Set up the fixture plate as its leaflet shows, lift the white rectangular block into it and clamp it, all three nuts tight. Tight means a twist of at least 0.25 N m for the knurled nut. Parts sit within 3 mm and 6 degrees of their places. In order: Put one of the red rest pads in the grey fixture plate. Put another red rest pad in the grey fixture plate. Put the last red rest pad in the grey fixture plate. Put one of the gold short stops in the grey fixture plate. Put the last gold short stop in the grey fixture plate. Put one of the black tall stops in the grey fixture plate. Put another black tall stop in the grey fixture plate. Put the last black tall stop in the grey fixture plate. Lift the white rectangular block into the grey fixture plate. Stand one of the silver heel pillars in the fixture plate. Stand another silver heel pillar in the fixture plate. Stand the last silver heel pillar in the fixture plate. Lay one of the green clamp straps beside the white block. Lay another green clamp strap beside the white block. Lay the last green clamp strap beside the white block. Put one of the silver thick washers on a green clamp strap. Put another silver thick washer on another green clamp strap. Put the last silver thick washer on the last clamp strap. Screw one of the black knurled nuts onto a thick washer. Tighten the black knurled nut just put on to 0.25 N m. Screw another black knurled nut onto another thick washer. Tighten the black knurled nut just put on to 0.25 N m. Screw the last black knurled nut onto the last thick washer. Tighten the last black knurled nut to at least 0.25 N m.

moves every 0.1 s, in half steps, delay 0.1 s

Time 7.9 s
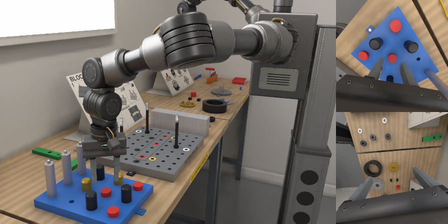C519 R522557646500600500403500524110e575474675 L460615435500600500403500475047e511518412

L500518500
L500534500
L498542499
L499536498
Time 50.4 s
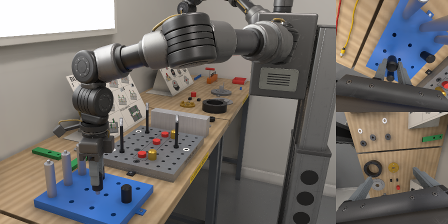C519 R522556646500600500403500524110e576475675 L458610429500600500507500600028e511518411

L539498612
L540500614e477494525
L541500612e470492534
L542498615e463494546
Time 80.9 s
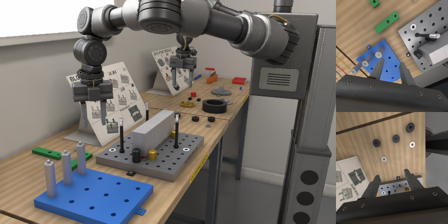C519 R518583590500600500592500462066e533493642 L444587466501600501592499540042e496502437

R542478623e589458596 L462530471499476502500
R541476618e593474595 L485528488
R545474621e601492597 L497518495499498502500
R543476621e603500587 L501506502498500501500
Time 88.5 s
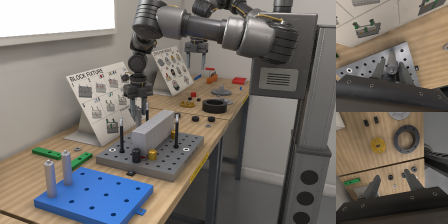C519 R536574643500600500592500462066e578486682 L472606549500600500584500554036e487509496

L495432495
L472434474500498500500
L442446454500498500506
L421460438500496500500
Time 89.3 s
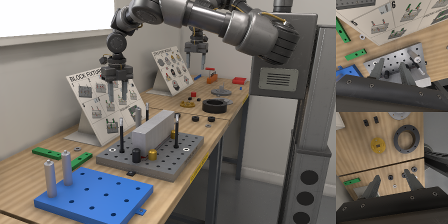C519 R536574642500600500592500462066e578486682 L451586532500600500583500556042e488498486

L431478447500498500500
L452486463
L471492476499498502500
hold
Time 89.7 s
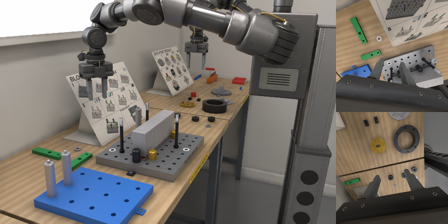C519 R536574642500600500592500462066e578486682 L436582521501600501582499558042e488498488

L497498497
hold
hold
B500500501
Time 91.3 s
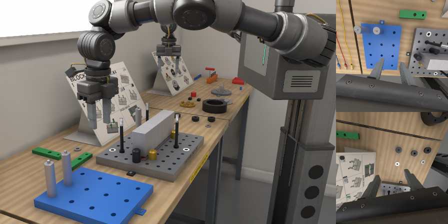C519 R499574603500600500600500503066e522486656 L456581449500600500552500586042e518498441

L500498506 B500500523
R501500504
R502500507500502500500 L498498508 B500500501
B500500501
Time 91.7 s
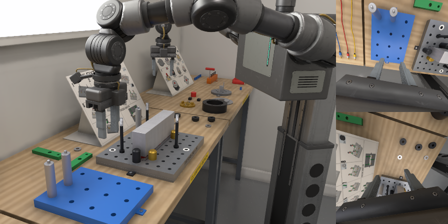C519 R495573594500600500599500510066e514486649 L463581438500600501545500589042e525498435

L500500500 B500500503
B500500505
B500500507
B500500509
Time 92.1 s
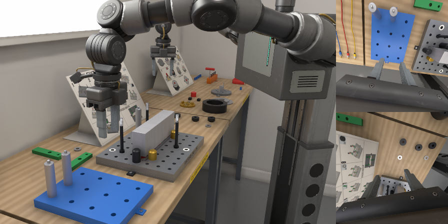C519 R495574594500600500599500510066e513486649 L464581437500600500544500590042e526498434

R500500500 B500500510
B500500511
B500500512
B500500513
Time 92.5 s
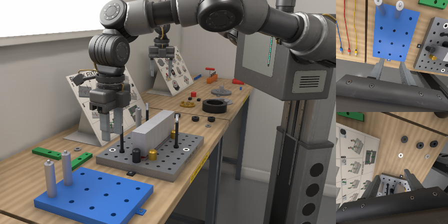C519 R493574590500600500599500513066e510486646 L467581433500600500542500591042e529498432

B500500514
B500500515
B500500516
B500500517
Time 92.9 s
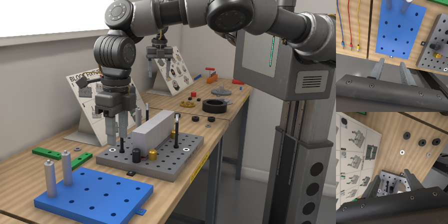C519 R491574585500600500598500517066e505486641 L471581426500600500538500593042e533498428

B500500517
B500500517
B500500517
B500500518
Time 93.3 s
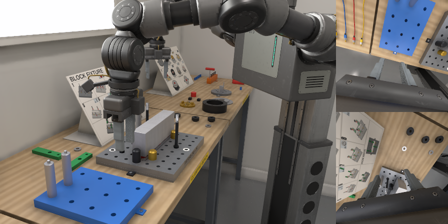C519 R488574578500600500597500522066e500486635 L477581419500600500533500594042e539498424

B500500518
B500500517
B500500516
B500500517
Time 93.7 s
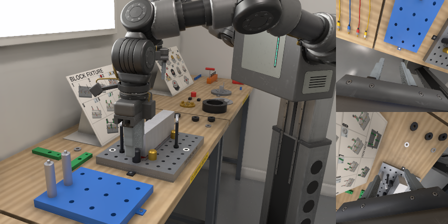C519 R486574572500600500596500528066e494486629 L483581412500600500528500596042e545498420

B500500516
B500500515
B500500514
B500500514
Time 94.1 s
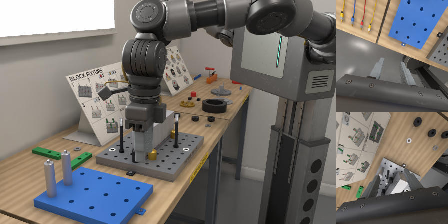C519 R485574565500600500595500532066e490486623 L490581406500600500523500597042e551498417

B500500513
B500500511
B500500510
B500500509
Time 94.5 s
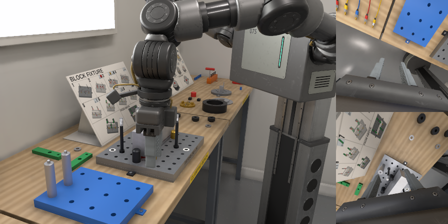C519 R484574560500600500593500536066e487486618 L495581401500600500519500598042e555498415

B500500508
B500500506
B500500504
B500500503
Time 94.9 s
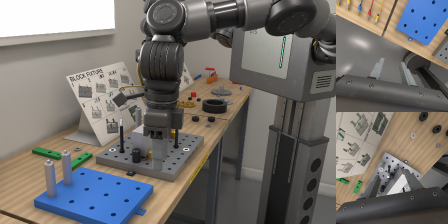C519 R483574557500600500592500538066e485486615 L498581398500600500517500599042e558498414

hold
hold
hold
hold
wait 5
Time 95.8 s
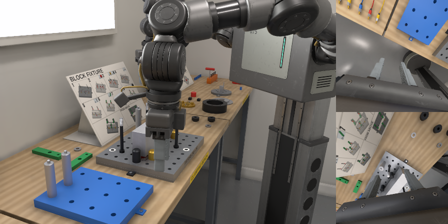C519 R483574556500600500592500539066e484486614 L499581398500600500516500599042e559498413

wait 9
B499500500
B490500500
B475500500
B461500500
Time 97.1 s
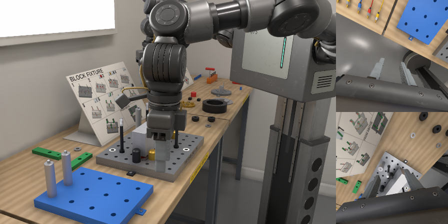C519 R484574557501600501592499539066e486486615 L500582399500600500516499599042e560498414

B452500500
B447500500
B449500500
B457500500
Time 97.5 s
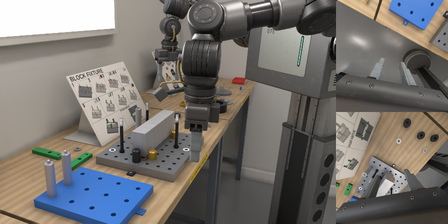C519 R505573569500600500592500539066e503486625 L521580410499600500516500599042e578498424

B469500500
B486500500
B497500504
B501500514
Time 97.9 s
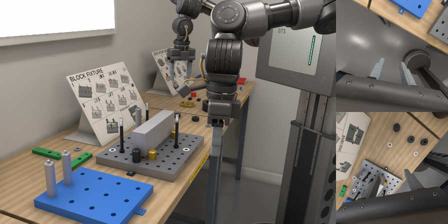C519 R514573574500600500592500539066e515486632 L530581415499600500516500599042e590498431

B500500528
R503498497 L505498497 B500500540
L509498496 B500500550
B500500559
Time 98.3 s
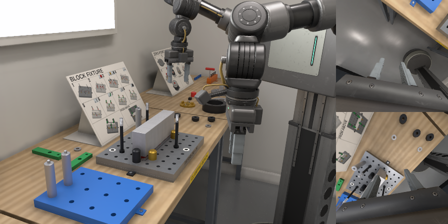C519 R512574561500600500588500547066e509486622 L543581405500600500507500600042e599498427

R501500496 B500500566
L500500500 B500500572
L502500501 B500500575
B500500576
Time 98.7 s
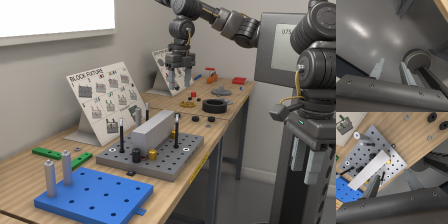C519 R513574534500600500577500564066e498486594 L576581387500600500486500599042e625498420

B500500575
B500500574
B500500567
B500500561
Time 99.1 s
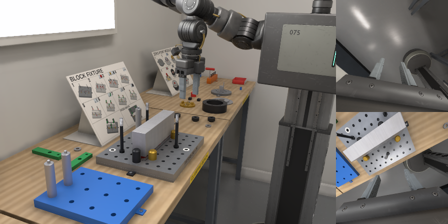C519 R521574505500600501560500580066e493486560 L615582376499600500464500593042e656498419

B500500551
L498498501 B500500541
B500500530
R497500503 B500500517
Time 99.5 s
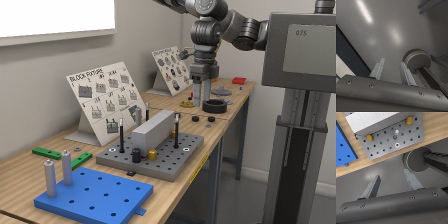C519 R530573487500600501548500588066e494486535 L642581374499600500451500587042e677498423

L495498503
R497500503 B503500494
L496498501 B508500485
B512500476
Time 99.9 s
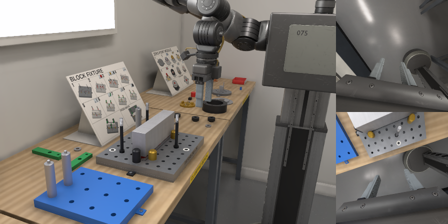C519 R530573486500600500547500588066e494486531 L642581374499600500450500587042e680498424

R497502497 B516499467
R496502499 L497502497 B520499459
L496500501 B524499453
B527499447
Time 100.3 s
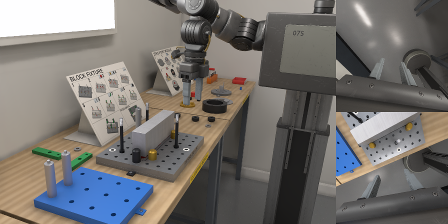C519 R520573492500600500556500583066e490486540 L619581367499600500460500592042e664498415

B531498439
L498500499 B534498432
R498502501 B536498429
B538497425
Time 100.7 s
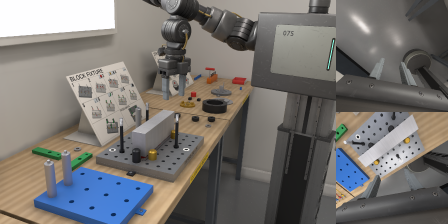C519 R504573504500600500571500570066e484486556 L578581363499600500478500598042e633498401

L498500501 B539497422
B541497420
B541497421
B541497419
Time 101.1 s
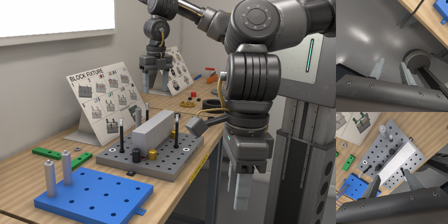C519 R488574524500600500586500551066e482486578 L526581369500600500502500600042e589499393

B539497422
R501498502 B539497422
B537497427
B536497430
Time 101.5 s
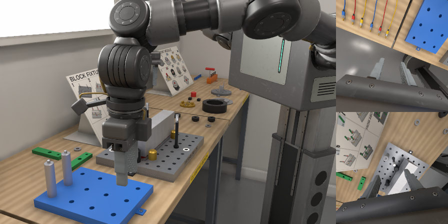C519 R478574546500600500596500529066e485486601 L477582387500600500526500596042e543499396

B533497435
B530498443
B527498449
B523498454
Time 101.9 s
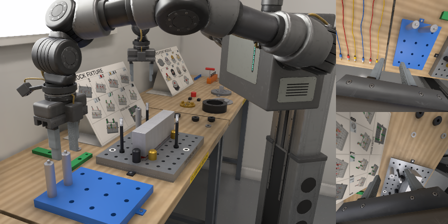C519 R473574566500600500600500510066e491486619 L441581410500600500545500590042e507499406

L504498499 B519499462
L504498499 B515499471
R503498497 B511499478
R501498496 B507499486
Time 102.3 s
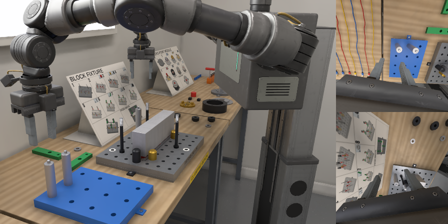C519 R472574577500600500600500499066e497486629 L424581425500600500554500584042e487498415

R501498496 L503498495
hold
hold
hold
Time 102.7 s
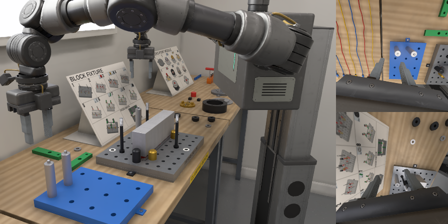C519 R472573578500600500600500498066e497486630 L422581426500600500555500584042e483498416

L499500502
hold
hold
hold
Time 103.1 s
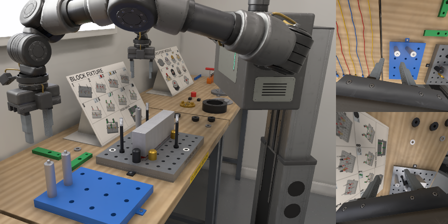C519 R472574578500600500600500498066e497486631 L422581427500600500555500583042e483498416

hold
L504510501 B500500500
L508522502
L512540503
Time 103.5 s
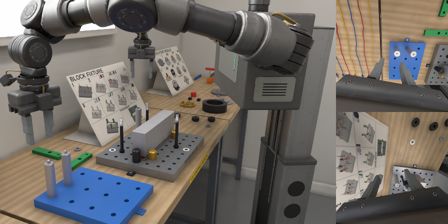C519 R472573578500600500600500498066e497486631 L423583427500600500555500583042e483499416

L516552502500498500500
L514546502
L510530501
L506514502
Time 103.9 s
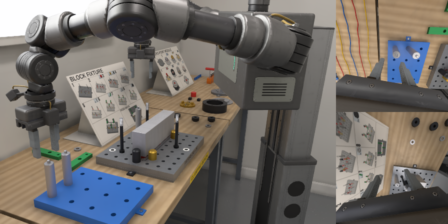C519 R472573578500600500600500498066e498486631 L425592427500600500555500584042e483503412

hold
hold
hold
L502500509500508500500
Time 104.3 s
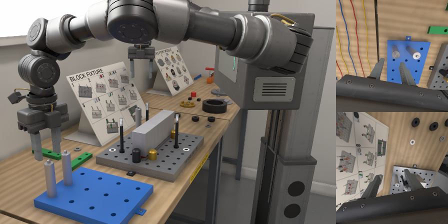C519 R472573578500600500600500498066e497486631 L426593428500600500555500584042e483504411

L505500520500520500500
L510500542500538500500
L515498560500554500500
L518498567500560500500
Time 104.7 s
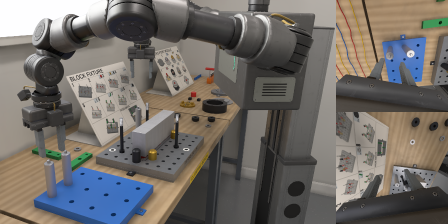C519 R472573578500600500600500498066e497486631 L427594434500600500571500571042e483503413

L516500564500560500500e494498523
L513500547500546500500
L507500529500528500500
L503500513502512499500
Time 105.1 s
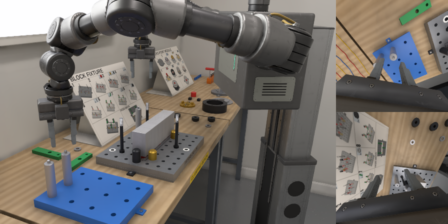C519 R472573578500600500600500498066e497486631 L430593446500600500592501539042e482502418

L503500505502504499500
L502500501500500500500
L501500498
L501502498
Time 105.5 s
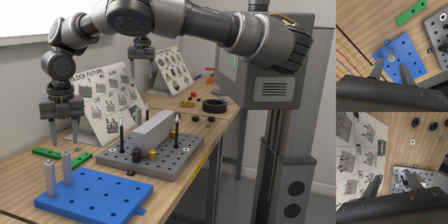C519 R472573578500600500600500498066e497486631 L430593447500600500593500536042e482501419

L500510500
L500522500
L498534499
L498544499
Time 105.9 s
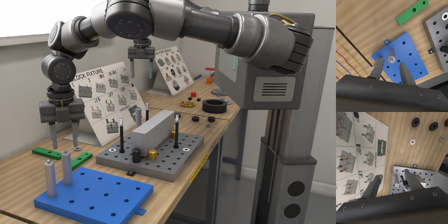C519 R472573578500600500600500498066e497486631 L430597447500600500593500536042e481503419

L500546500
L501540498
L501534498
L500524500
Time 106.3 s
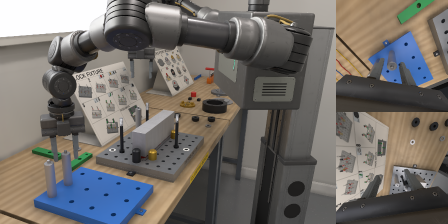C519 R472573578500600500600500498066e497486631 L430606447500600500593500536042e480509419

L502514501
hold
hold
L500498500500500500470
hold
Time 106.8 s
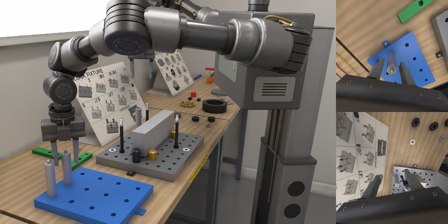C519 R472573578500600500600500498066e497486631 L430608447500600500593500536042e480512419

L500500500
hold
hold
hold
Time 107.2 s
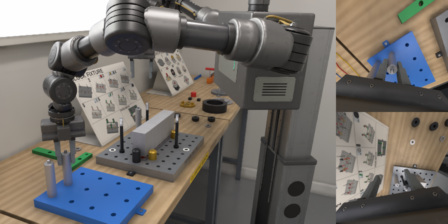C519 R472573578500600500600500498066e497486631 L430608447500600500593500536025e480511419

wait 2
L500486500
L500470500
L500444500
L502418501
L502394501
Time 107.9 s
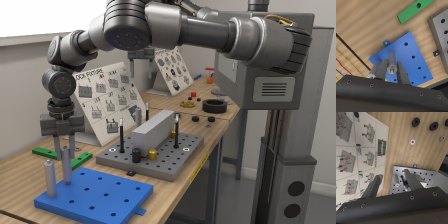C519 R472574578500600500600500498066e497486631 L430603447500600500593500536025e480508419

L503382503
L510376509
L525378517
L552396532500498500500
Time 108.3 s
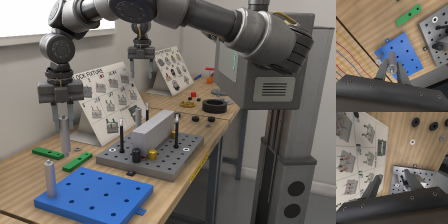C519 R472573578500600500600500498066e497486631 L431579447500600501593500536025e485492419

L576420549e535436484
L594452558500498500500e534442488
L603476566501496498500e527458491
L608492568501496498500e516476494
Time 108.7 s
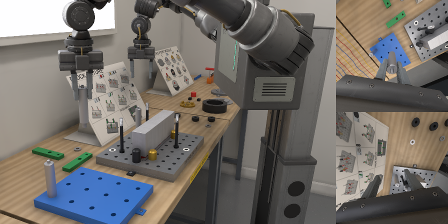C519 R472573578500600500600500498066e497486631 L445562457499600500593501537025e492478416

L608498570501496498500e508486502
L608498570501496498500e505488514
L608498570501496498500e502488525
L610498570500496500500e499486535
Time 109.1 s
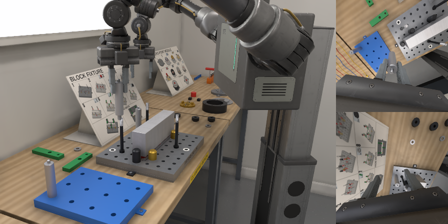C519 R472574578500600500600500498066e497486631 L468561471500600500592500540025e494474417

L610498570e498486547
L608498570501496498500e497484557
L606500569e499484568
L606506569501496498500e500488581
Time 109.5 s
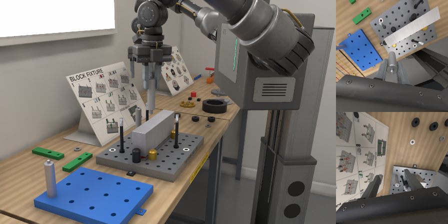C519 R472573578500600500600500498066e497486631 L491561486499600500590501543025e494471427

L606518567e499496591
L596544560502496499500e493516599
L578574549e477552602
L553600533501498498500e465584594
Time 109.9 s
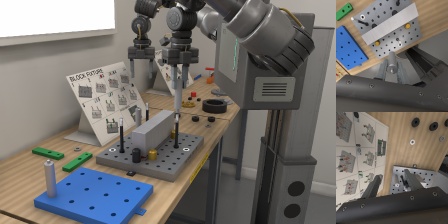C519 R472573578500600500600500498066e497486631 L512566499499600500589501545025e493470446

L528614518e463598577
L511608507e471594554
L506596502e476586537
L504568499e486562523
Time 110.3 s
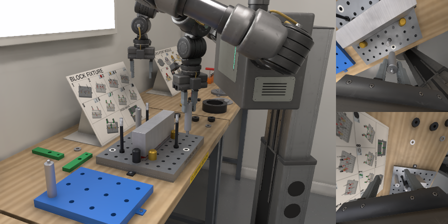C519 R472574578500600500600500498066e497486631 L520589504500600500589500546025e486489463

L502542499e493536513
L502518501
hold
L500498500
